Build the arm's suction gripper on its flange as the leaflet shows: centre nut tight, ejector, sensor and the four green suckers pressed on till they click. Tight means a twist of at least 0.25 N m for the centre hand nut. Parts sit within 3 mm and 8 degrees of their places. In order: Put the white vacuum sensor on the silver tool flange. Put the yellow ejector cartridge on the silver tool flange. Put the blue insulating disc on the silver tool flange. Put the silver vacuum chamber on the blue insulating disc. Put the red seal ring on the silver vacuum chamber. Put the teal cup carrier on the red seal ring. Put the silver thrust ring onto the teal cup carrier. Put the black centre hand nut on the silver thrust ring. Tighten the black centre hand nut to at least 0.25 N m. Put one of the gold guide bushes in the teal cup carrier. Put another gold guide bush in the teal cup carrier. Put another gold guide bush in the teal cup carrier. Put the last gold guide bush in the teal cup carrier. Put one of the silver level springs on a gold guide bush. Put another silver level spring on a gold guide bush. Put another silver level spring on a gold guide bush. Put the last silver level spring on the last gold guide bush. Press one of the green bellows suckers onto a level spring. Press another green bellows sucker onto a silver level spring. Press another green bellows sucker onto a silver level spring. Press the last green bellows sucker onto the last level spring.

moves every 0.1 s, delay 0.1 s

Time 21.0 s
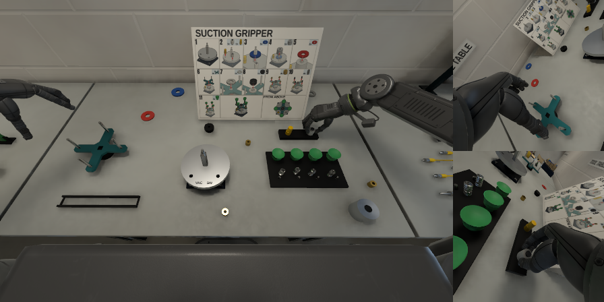C558 R577613347499600500403499526016t513525604i519552605m505554605r492534554l482533549e621555274 L401567315500600500457500410080t513510603i518411604m503410605r489410602l476412586e372546226 E500557

R484475489500496500500t500507498m500495498r500500498l501500498
R469473482500492500500t500508498r500500498
R456475474500488500500r500500498l501500498
R448479469500486500500t500509498r500500498l500500498e498493505
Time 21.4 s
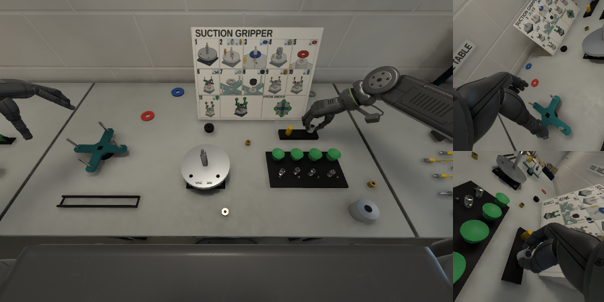C558 R571605343500600500402500521016t513525604i520551605m505554605r492534552l483533547e622553273 L401567315500600500457500410080t513510603i518411604m503410605r489410602l476412586e372546226 E500557

R444483467500484500500t500510497i499496498m500495498r500500498e495494510
R442485466500483500500t501512497i499495498m500494498r500500498l500500498e493496513
R441487465500482501500r500501498e489496519
R440488465500482501500t501511497l500501499
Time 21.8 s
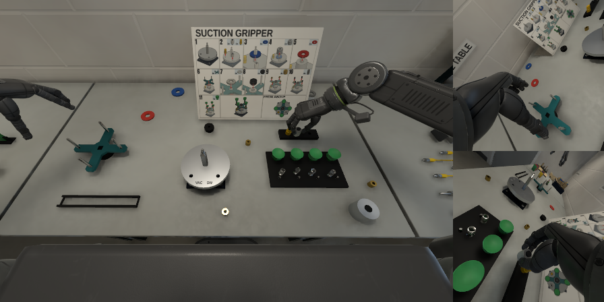C558 R553600333500600501400500503015t512525604i520551605m506554605r492533549l482533545e620551277 L402567315500600500457500410080t513510603i518411604m503410605r489410602l476412586e372546226 E500557

R440490464499482501500l500501499
R441493464499482500500
R441495465499482500500i499496499r500501499l500501499
R441497465500482501500
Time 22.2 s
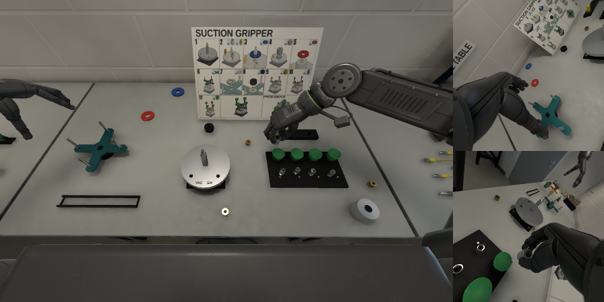C558 R534597322500600500401500483015t512525604i520551605m506554605r492534548l482534543e614551286 L402567315500600500457500410080t513510603i518411604m503410605r489410602l476412586e372546226 E500557

R440498464500482501500e467499536
R440499464500483501500
R440500464500483501500
R441501465500484501500
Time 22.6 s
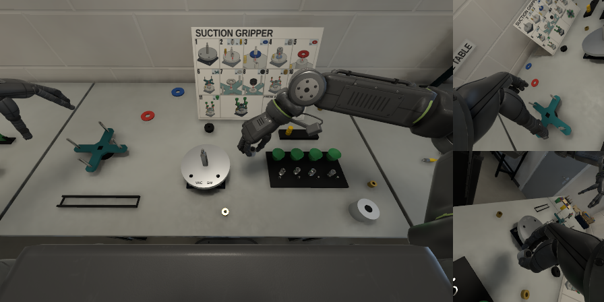C558 R514596311500600500407500464015t512525604i520551605m506554605r492535548l482535543e602550297 L402567315500600500457500410080t513510603i518411604m503410605r489410602l476412586e372546226 E500557

R447503468500487501500
R457505473500490501500e460502524
R470507481500493501500e471503516
R484508489e482502509
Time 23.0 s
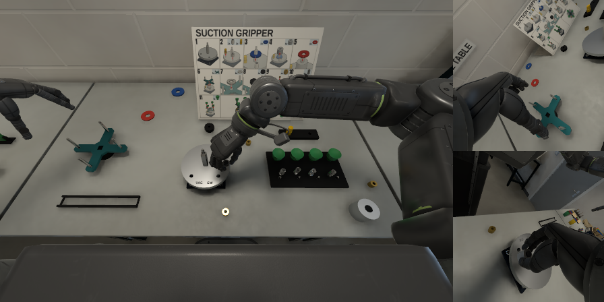C558 R498597301500600500413500451015t512525604i520551605m506554605r492535548l482535543e589551306 L402567315500600500457500410080t513510603i518411604m503410605r489410602l476412586e373546226 E500557

R493507495e491503504
R499505498
R501503499
hold
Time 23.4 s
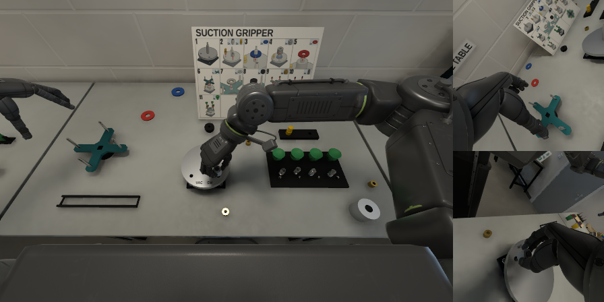C558 R495599300500600500414500449015t512525604i520551605m506554605r492535548l482535543e587552307 L402567315500600500457500410080t513510603i518411604m503410605r489410602l476412586e373546226 E500557

hold
hold
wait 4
Rm499493497r499501499
hold
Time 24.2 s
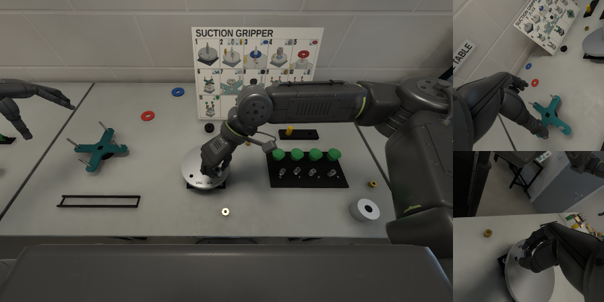C558 R495600300500600500414500449015t512525604i520551605m505554605r492535547l482535543e587552307 L402567315500600500457500410080t513510603i518411604m503410605r489410602l476412586e373546226 E500557

hold
R502500498501500501500
R503501497503500503500
R503502497503500504500
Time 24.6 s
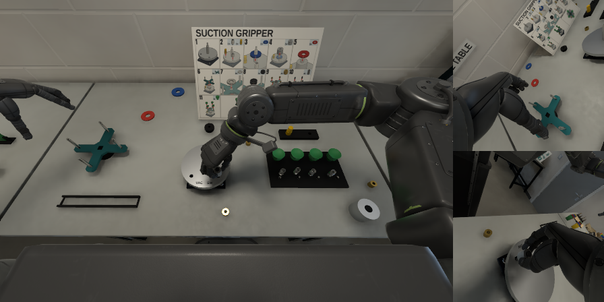C558 R495600300499600501414499449015t513525604i520551605m505554605r491536547l482535543e588552306 L402567315500600500457500410080t513510603i518411604m503410605r489410602l476412586e373546226 E500557

R502504498
R501505498501500502500
R501505499
R501506499
